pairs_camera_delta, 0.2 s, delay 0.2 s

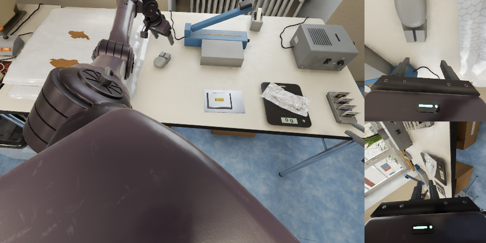R 527 27 535, -27 -58 77, -28 81 51, 18. L -89 -402 851, 20 18 96, -84 -47 27, 82. Camera 1355, 0 -49 -87

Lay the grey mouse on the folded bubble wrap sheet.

R: position x=+0 y=+0 z=+0 rotation rx=+0.1 ry=+0.0 rz=+0.0 | L: position x=-7 y=+54 z=-25 rotation rx=-0.3 ry=-1.7 rz=-2.6
